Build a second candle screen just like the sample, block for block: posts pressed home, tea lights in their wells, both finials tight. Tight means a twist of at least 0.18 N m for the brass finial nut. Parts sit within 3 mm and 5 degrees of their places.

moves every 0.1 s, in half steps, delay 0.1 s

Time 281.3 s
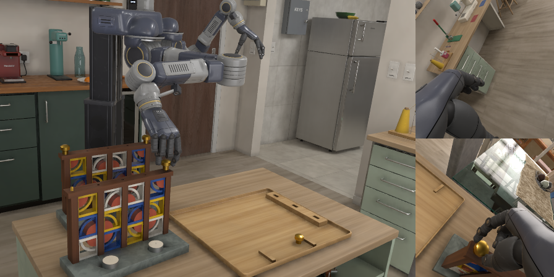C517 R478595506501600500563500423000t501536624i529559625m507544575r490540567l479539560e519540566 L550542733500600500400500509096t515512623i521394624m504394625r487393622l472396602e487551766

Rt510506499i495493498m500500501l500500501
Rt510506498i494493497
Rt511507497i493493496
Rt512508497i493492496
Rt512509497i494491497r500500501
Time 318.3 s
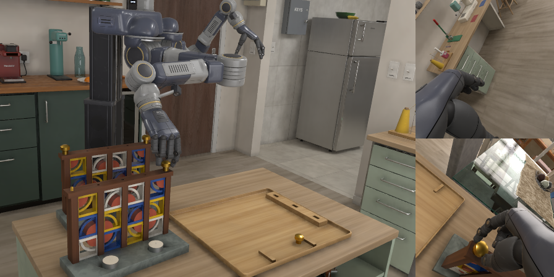C517 R478596505501600500563500423001t502535625i528559626m507544577r490540568l479539561e519540566 L550542733500600500400500509096t515512623i521394624m504394625r487393622l472396602e487551766

Rt511507498i494493497
Rt511507498i493493497
Rt512508497i493492497
Rt512510497i493491497
Rt512511496
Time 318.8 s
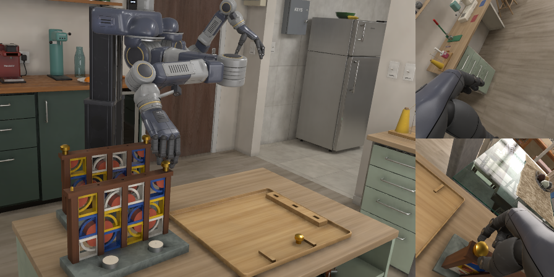C517 R478596505501600500563500423008t508531624i520564626m507544577r490540568l479539561e519540566 L550542733500600500400500509096t515512623i521394624m504394625r487393622l472396602e487552766

hold
Rt504500499i498501499
Rt502497500i498504500
Rt502496500i499505500
R498500500t497497500i503503500
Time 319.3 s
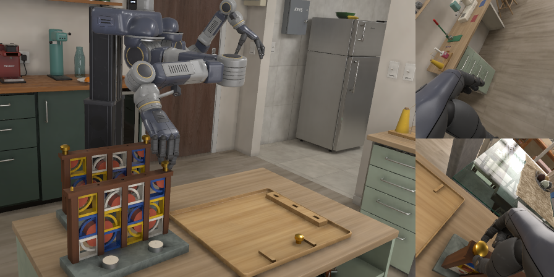C517 R478596505501600500563500423013t516527624i515568626m507544577r490540568l479539561e519540566 L550542733500600500400500509096t515512623i521394624m504394625r487393622l472396602e487551766

Rt490500500i510500500
Rt484505500i515495500
Rt485508500i514493500
Rt493509499i507492499
Rt502510499i499490498
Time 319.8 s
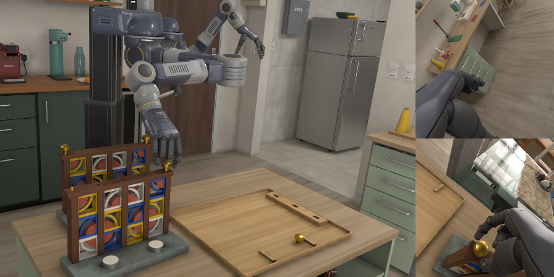C517 R478596505501600500563500423006t499532624i531563626m507544577r490540568l479539561e519540566 L550542733500600500400500509096t515512623i521394624m504394625r487393622l472396602e487551766

Rt508512499i494488497
Rt510508500i494491498
hold
Rt510506499i495493498
Rt510506498i494493497
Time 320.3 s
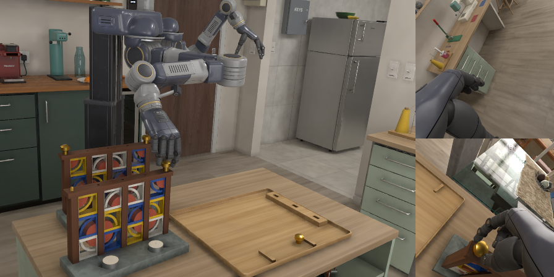C517 R478596505501600500563500423001t503536625i528560626m507544577r490540568l479539561e519540566 L550542733500600500400500509096t515512623i521394624m504394625r487393622l472396602e487551766

Rt511506498i493493497
Rt512507497i493493496
Rt512509497i493492497
Rt511511497i494491497
Rt510512496
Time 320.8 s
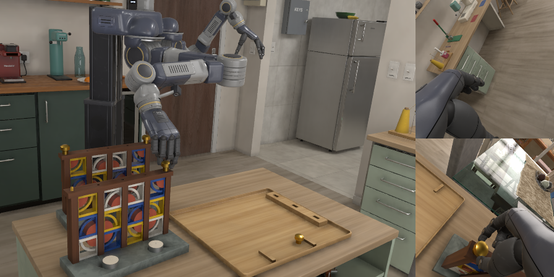C517 R478596505501600500563500423009t511530624i519565626m507544577r490540568l479539561e519540566 L550542733500600500400500509096t515512623i521394624m504394625r487393622l472396602e487552766

Rt505500499i497501500
Rt503498499i499503500
Rt502496500i499505500
Rt499497500i501503500
Rt492499500i506501500
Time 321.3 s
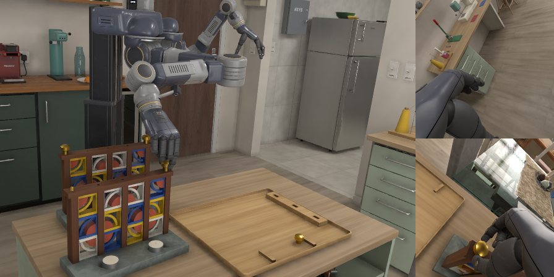C517 R478596505501600500563500423015t516526624i515570626m507544577r490540568l479539561e519540566 L550542733500600500400500509096t515512623i521394624m504394625r487393622l472396602e487551766

Rt486503500i513497500
Rt484507500i515493500
Rt489508500i510492500
Rt498509500i502491499
Rt506511499i496489497
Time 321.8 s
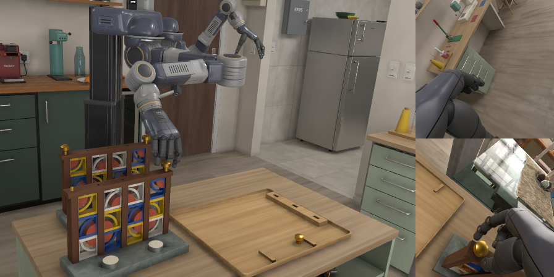C517 R478596505501600500563500423006t499532624i531563626m507544577r490540568l479539561e519540566 L550542733500600500400500509096t515512623i521394624m504394625r487393622l472396602e487551766

Rt509512499i493489497
Rt510507499i495492497
Ri495493498
Rt511506498i495493497
Rt511506498i494493497
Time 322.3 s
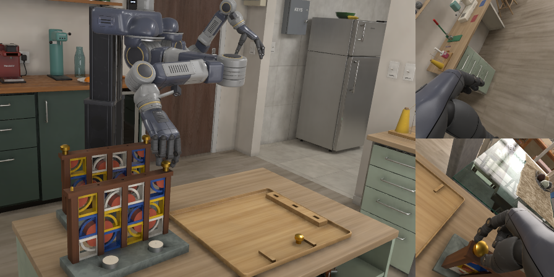C517 R478596505501600500563500423003t503534624i527561626m507544577r490540568l479539561e519540566 L550542733500600500400500509096t515512623i521394624m504394625r487393622l472396602e487551766

Rt512507497i493493496
Rt512509497i493492497
Rt512510497i494491497
Ri495490497
Rt509512496
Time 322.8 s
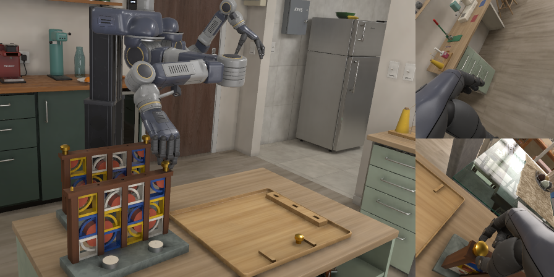C517 R478596505501600500563500423010t513530625i517565626m507544577r490540568l479539561e519540566 L550542733500600500400500509096t515512623i521394624m504394625r487393622l472396602e487551766

Rt504499499i498501500
Rt502496499i499505500
hold
Rt495498500i504503500
Rt488501500i511499500
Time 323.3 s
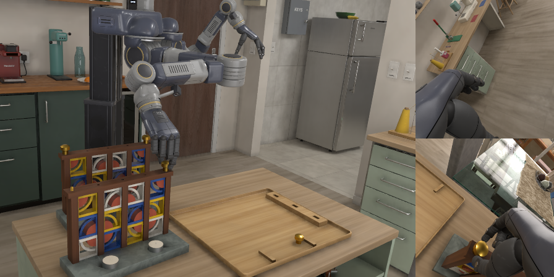C517 R478596506501600500563500423016t516526624i515569625m507544577r490540568l479539561e519540566 L550542733500600500400500509096t515512623i521394624m504394625r487393622l472396602e487551766

Rt483506500i515495500
Rt486508500i513493500
Rt495509500i506492499
Rt504511499i498490498
Rt509512499i494488497
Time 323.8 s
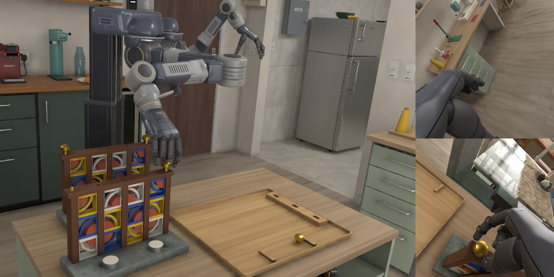C517 R478596505501600500563500423002t500535624i530560625m507544577r490540568l479539561e519540566 L550542733500600500400500509096t515512623i521394624m504394625r487393622l472396602e487552766

Rt510507500i494491498
Ri495493498
Rt510505499i495493497
Rt510506498i494493497
Rt511506498i493493497
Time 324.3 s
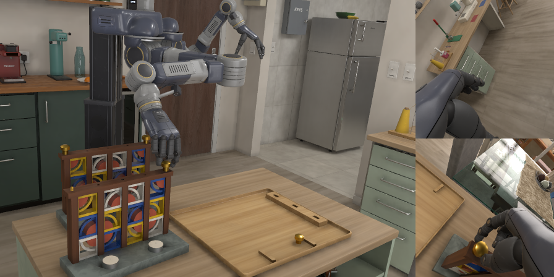C517 R478596505501600500563500423003t504535624i526561625m507544577r490540568l479539561e519540566 L550542733500600500400500509096t515512623i521394624m504394625r487393622l472396602e487552766

Rt512507497i493492497
Rt512509497i494491497
Rt511510497i495490497
Rt509512497
Rt505500500i498501500
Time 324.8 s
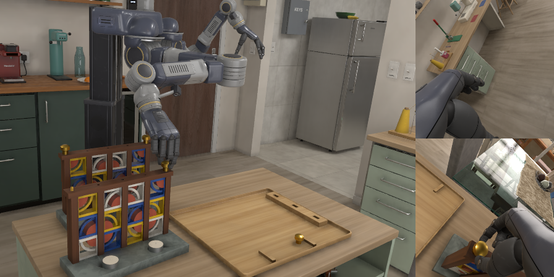C517 R478596505501600500563500423010t514530625i516565626m507544577r490540568l479539561e519540566 L550542733500600500400500509096t515512623i521394624m504394625r487393622l472396602e487551766

Rt503497500i499503500
Rt502496499i499505500
Rt498497499i501503499
Rt491499500i508501500
Rt485504500i514496500
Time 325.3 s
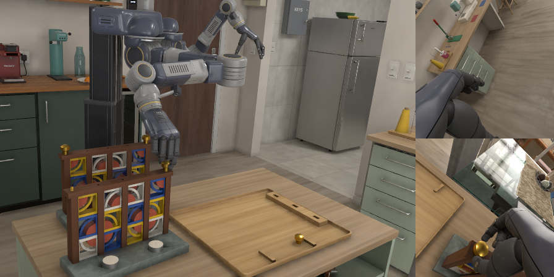C517 R478596506501600500563500423016t513526624i517570625m507544577r490540568l479539561e519540566 L550542733500600500400500509096t515512623i521394624m504394625r487393622l472396602e487551766

Rt484507500i515493500
Rt491509500i509492500
Rt500510500i501491499
Rt507512499i494489498
Rt509511499i493489497
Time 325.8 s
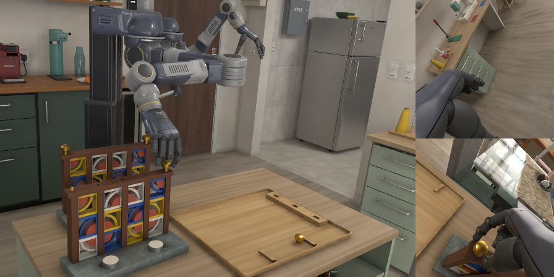C517 R478596505501600500563500423001t501536624i530559625m507544577r490540568l479539561e519540566 L550542733500600500400500509096t515512623i521394624m504394625r487393622l472396602e487551766

Rt510506499i495492497
Ri495493497
Rt511506498i495493497
Rt511507498i493493497
Rt512508497i493492497
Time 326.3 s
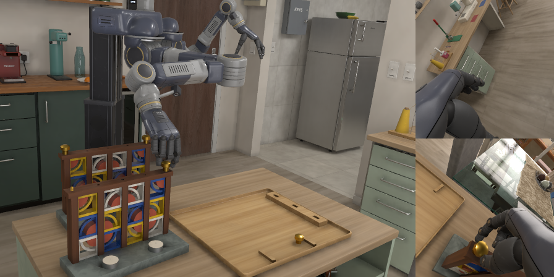C517 R478596505501600500563500423005t505533624i525562626m507544577r490540568l479539561e519540566 L550542733500600500400500509096t515512623i521394624m504394625r487393622l472396602e487551766

Rt512509497i493492497
Rt511510497i494491497
Rt510512497
hold
Rt504499499i499502500
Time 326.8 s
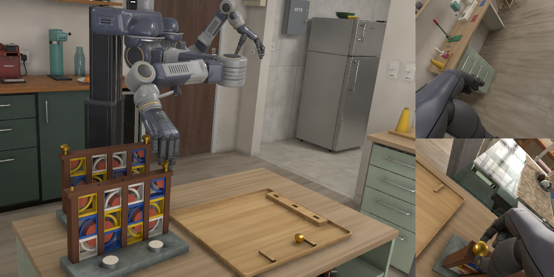C517 R478596505501600500563500423010t513529625i516565626m507544577r490540568l479539561e519540566 L550542733500600500400500509096t515512623i521394624m504394625r487393622l472396602e487551766

Rt503496499i499505500
Rt501496499
Rt494498500i505502500
Rt487502500i512498500
Rt484506500i516494500
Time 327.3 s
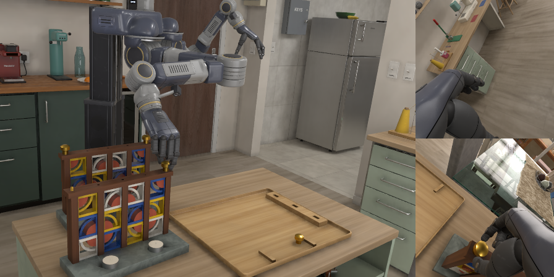C517 R478596506501600500563500423016t510526624i520569626m507544577r490540568l479539561e519540566 L550542733500600500400500509096t515512623i521394624m504394625r487393622l472396602e487551766

Rt488508500i512492500
Rt496509500i503492499
Rt505511500i496490498
Rt509512499i493488497
Rt510507500i495492498
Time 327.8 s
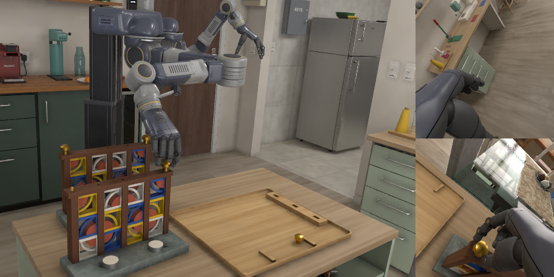C517 R478596505501600500563500423001t501536624i529560625m507544577r490540568l479539561e519540566 L550542733500600500400500509096t515512623i521394624m504394625r487393622l472396602e487551766

Rt510506499
Ri495493497
Rt511506498i494493497
Rt512507498i493493497
Rt513508497i493493496
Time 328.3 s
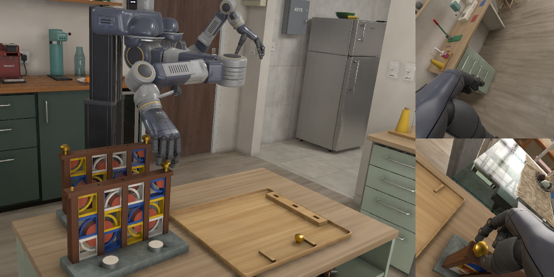C517 R478596505501600500564500423004t503534624i525562626m507544577r490540568l479539561e519540566 L550542733500600500400500509096t515512623i521394624m504394625r487393622l472396602e487552766

Rt513509497i493492497
Rt513510497
Rt513511497i497490497
Rt508509497i499490497
Rt507503499i499497499
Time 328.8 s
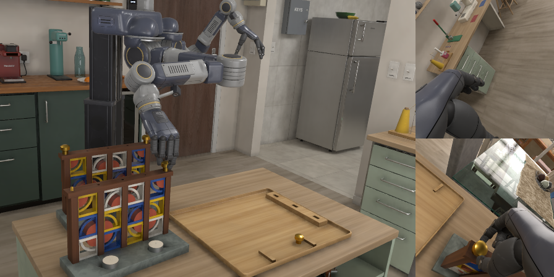C517 R478596505501600500563500423008t510531624i516565626m507544577r490540568l479539561e519540566 L550542732500600500400500509096t515512623i521394624m504394625r487393622l472396602e487551766

R501498504500500500500t506496500i498504500
Rt506494500i499505500
Rt504496500
Rt500498500
Rt499499500
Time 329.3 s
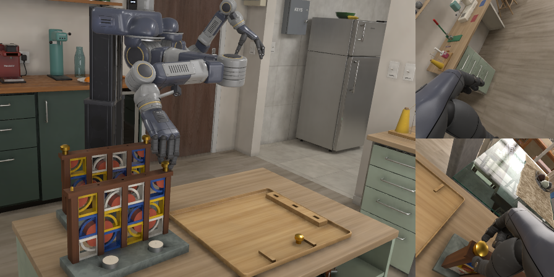C517 R478596506500600500563500423016t516525624i514570625m507544577r490540568l479539561e519540566 L550542733500600500400500509096t515512623i521394624m504394625r487393622l472396602e487551766

Ri501501500
Ri501500500
R498500500t499499501m500500498r500500498l500500499
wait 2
R500494500l500500499
R500486500
R500482500
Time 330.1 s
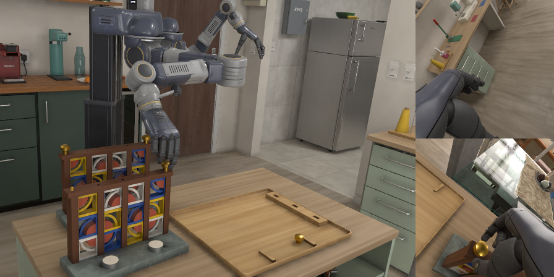C517 R478595506500600500563500423018t515524625i515570625m507544575r491540567l479539560e519540566 L550542733500600500400500509096t515512623i521394624m504394625r487393622l472396602e487552766

R500484500
hold
hold
hold
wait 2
Rt500496500i500505501m499500503
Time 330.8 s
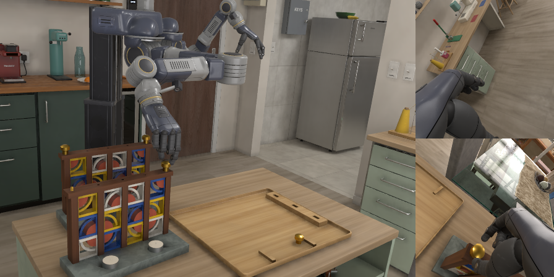C517 R479592506500600500563500423018t515524625i515570625m507544575r491540567l479539560e519539567 L550542733500600500400500509096t515512623i521394624m504394625r487393622l472396602e487551766

Rt500485502i500517502m499501519
Rt500476501i505525502m498524542
Rt500469498i507525499m497551545
Ri506517498m499559530
Rt500486497i504511497m502541510
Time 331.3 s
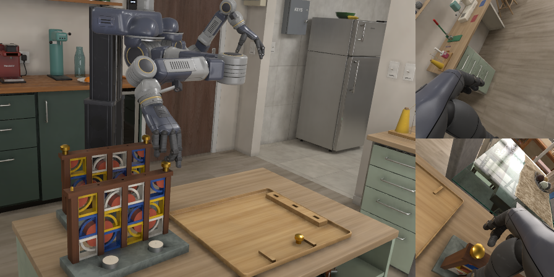C517 R479593506500600500563500423074t515497625i521596627m504576622r491540567l479539560e519539567 L550542733500600500400500509096t515512623i521394624m504394625r487393622l472396602e487551766

Rm503519500
hold
Rt500503501i501495501m501497500
Rt500511501i501489501m500488500
Ri500487500
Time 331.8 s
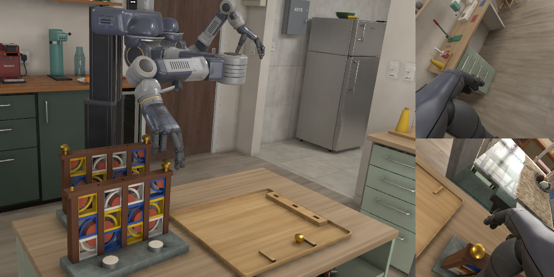C517 R479593506500600500563500423093t515492624i524599626m507601626r491540567l479539560e519539567 L550542733500600500400500509096t515512623i521394624m504394625r487393622l472396602e487551766

Rt500512501i500489500m500489500
Rt500511500i500489500m500488500
Rt500511500i500487500m500488500
Rt500510500i500489500m500488500
Rt500510500i500489500m500488500
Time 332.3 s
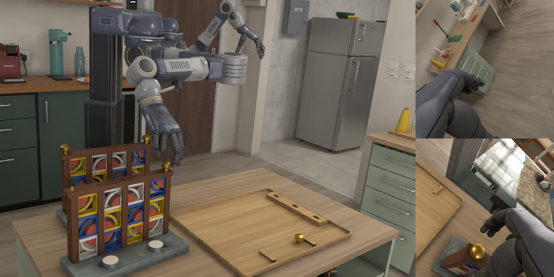C517 R479593506500600500563500423059t515508625i524582625m506583625r491540567l479539560e519539567 L550542733500600500400500509096t515512623i521394624m504394625r487393622l472396602e487551766

Rt500510500i500495500m500495500
Rt500509500i500495500m500495500
Rt501501499m500497499r499500499
Rt501504499i500494499m500493499r499500497l500500498
Rt500501500i500499500m500499500r499500500l500499500
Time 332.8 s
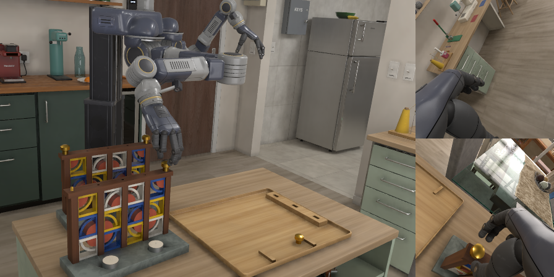C517 R479593506500600500563500423038t515519624i524572625m506572625r490540566l479539559e519539567 L550542733500600500400500509096t515512623i521394624m504394625r487393622l472396602e487551766

Rt500506500i500498500m500499500r500500499l500500499
Rt500501500i500502500m500502500r500500501l500500501
Ri500501500m500501500
hold
R498504498
R498508498
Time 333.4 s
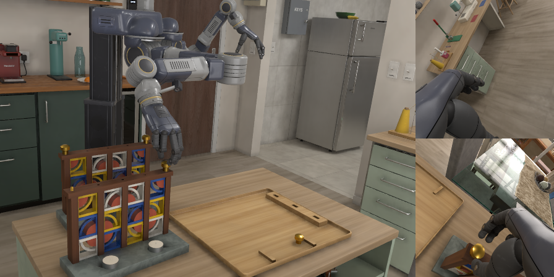C517 R479593506500600500563500423036t515521624i524572625m506572625r490540566l478539559e519539567 L550542733500600500400500509096t515512623i521394624m504394625r487393622l472396602e487551766

R498512498
R498512498
R498510498
R498510500
hold
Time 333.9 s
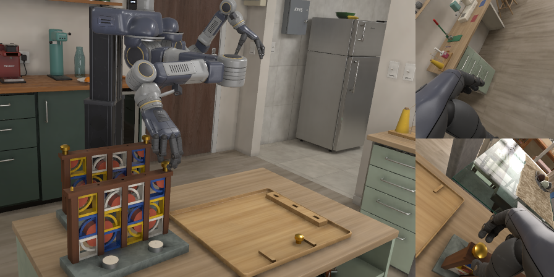C517 R479596505500600500563500423036t515521624i524572625m506573625r490540566l478539559e519541567 L550542733500600500400500509096t515512623i521394624m504394625r487393622l472396602e487551766

R498502500
hold
hold
Rt500503500i500496500m500496500
Rt500504500i500495500
Ri500495500m500496500
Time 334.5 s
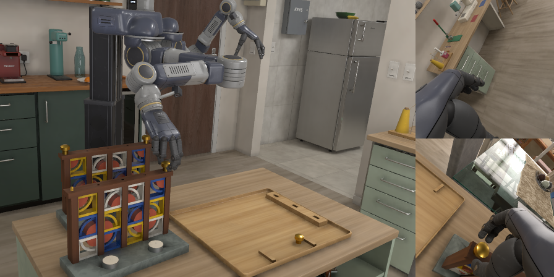C517 R479596505500600500563500423031t515523624i524569625m506570625r490540566l478539559e519541567 L550542733500600500400500509096t515512623i521394624m504394625r487393622l472396602e487551766

Rt500503500i500495500m500496500
Rt500503500i500495500m500496500
Rt500503500i500495500m500496500
Rt500503500i500495500m500496500
Rt500499500i500495500m500496500
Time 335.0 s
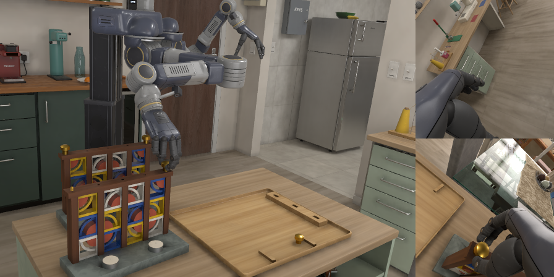C517 R479596505500600500563500423022t515527624i524563626m506565625r490540566l478539559e519541567 L550542733500600500400500509096t515512623i521394624m504394625r487393622l472396602e487551766

Ri500500499m500495500
Rt500507499i499496499m500498499
Rt502521495i498491497m499493497r500501498l501500498
Rt502525492i498488496m499492495r500500497
R496500501500502502500m499491496l501501497
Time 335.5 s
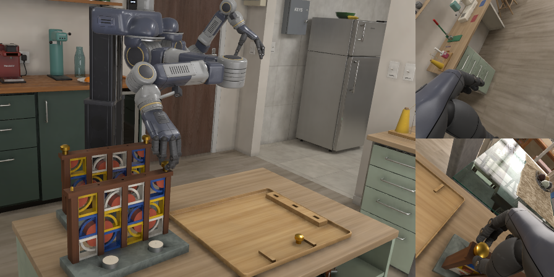C517 R479596505500600500563500423018t515529624i524561626m506563625r490540564l479539558e519541567 L550542733500600500400500509096t515512623i521394624m504394625r487393622l472396602e487552766

R498500498500512502500t502523492i498487495m500489495r500500497
R498498498500522500500t502523492r500500497l501500498
R498498498500526500500t502525491i497486495m500488495l500500498
R496500499500528500500t504526491r500500497l500500498e512490534
R496500499500528500500t505528490i497486495m499487495l500500498
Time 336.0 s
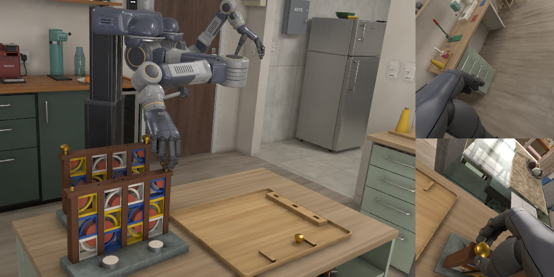C517 R479596505500600500548500412018t513529624i524560625m506563625r490540560l479540555e521540573 L550542733500600500400500509096t515512623i521394624m504394625r487393622l472396602e487552766

R496498499500528500500t507530488i497484494m499485493r500501497l500501498
R496498499500528500500t508532487m499484493l500501498
R494500499500526500500r500501498l500501498
R494498499500520500500t510532487r500501498l500501498
R494498499500514500500
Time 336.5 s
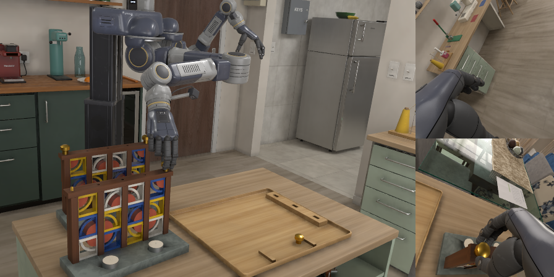C517 R479596506500600500526500404017t511529624i524560625m506563625r490541557l478541552e523540581 L550542733500600500400500509096t515512623i521394624m504394625r487393622l472396602e487551766

R494500499498512500500e501492514
R494498499500510502500r500502499
R494498499500510502500
R498500498500498500500
Rt512532487
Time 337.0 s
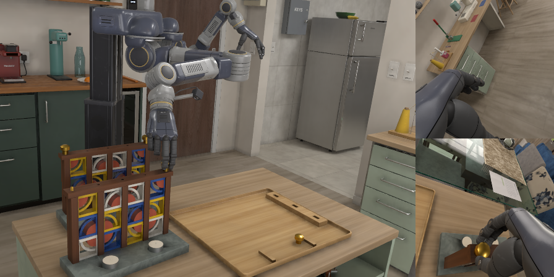C517 R479596505500600500521500402017t511529624i524560625m506563625r490543555l478542551e524539583 L550542733500600500400500509096t515512623i521394624m504394625r487393622l472396602e487551766

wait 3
Rt509524492i498488496m500487495
Rt503509498i499496499m500496499
Rt500499500i500501500m500501500
Rt500498500i500502500m499502500
R496500501t501497500i500503500m500503500
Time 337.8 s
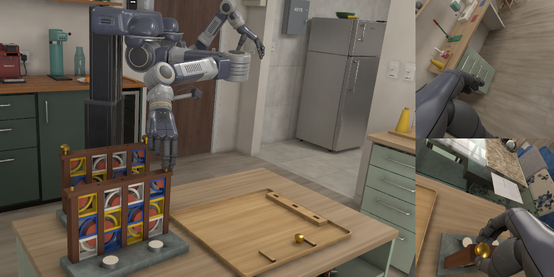C517 R479596505500600500522500402019t511528624i524560626m506564626r490543555l478542551e523539583 L550542733500600500400500509096t515512623i521394624m504394625r487393622l472396602e487551766

Rt501497500i500504500m500504500
Rt502490500i500514500m500511500r500498504l501498504
Rt502491500i500515500m500510500r500499503l500499503
Ri500510500r500498507l501498506
Rt502498500r500499504
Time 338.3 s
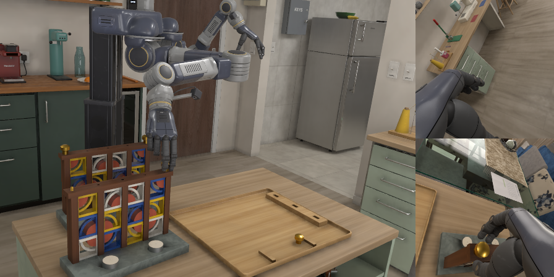C517 R479596506500600500522500402042t514518624i524576626m506575626r490542559l478540554e524539583 L550542733500600500400500509096t515512623i521394624m504394625r487393622l472396602e487551766

Rl500500503
Rr500500502l500500502
Rl500500502
Rr500500502l501499502
Rr500500502
hold
Rr500500502
R498496498
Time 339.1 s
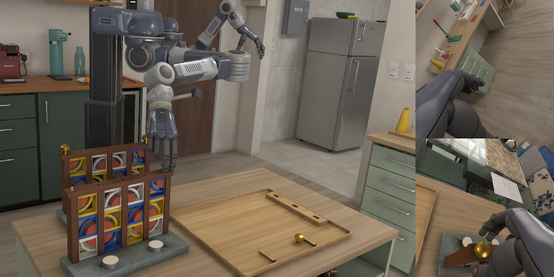C517 R479596506500600500522500402044t515517624i524577626m506576626r490541565l479539559e524539583 L550542733500600500400500509096t515512623i521394624m504394625r487393622l472396602e487551766

R498476498
R504460499
R531470503500498498500
R559494501500496500500
R580524502500494500500
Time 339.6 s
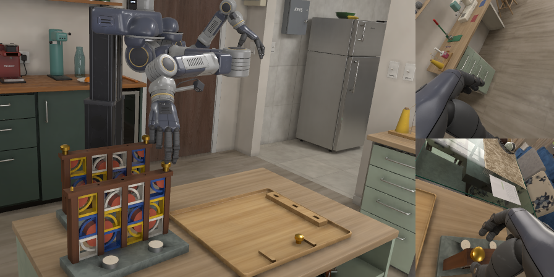C517 R484590506501600500523500403044t515517624i524577626m506576626r490541566l479539559e524536589 L550542733500600500400500509096t515512623i521394624m504394625r487393622l472396602e487551766

R590544502500494500500e501524563
R592552502500494500500e498524557 L498498498
R592550502500494500500e497524549
R590550502500494498500e495524538
R590550504500492498500e496520533
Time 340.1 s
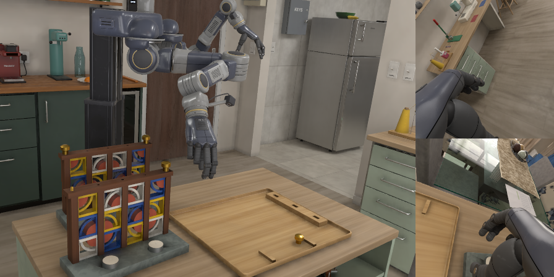C517 R507601507500600500528500404044t515517624i524577626m506576626r490541566l479539559e524541601 L550542733500600500400500509096t515512623i521394624m504394625r487393622l472396602e488552766

R592550504500492500500e496518521
R592550502500494500500e497520515
R590548502498494500500e496524509
R588548502498492500500e496524503
R588550502500492498500e498524490
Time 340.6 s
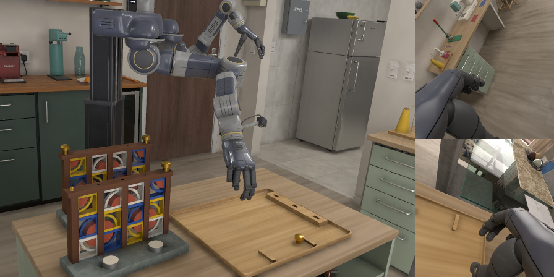C517 R532615508500600500534500406044t515517624i524577626m506576626r490541566l479539559e523547606 L550542733500600500400500509096t515512623i521394624m504394625r487393622l472396602e488552766

R589548500500494498500e498528486
R589548500500494500500e497530482
R592548502500494500500e495536474
R591548500500494498500e492544469
R586548501500494498500e491542463
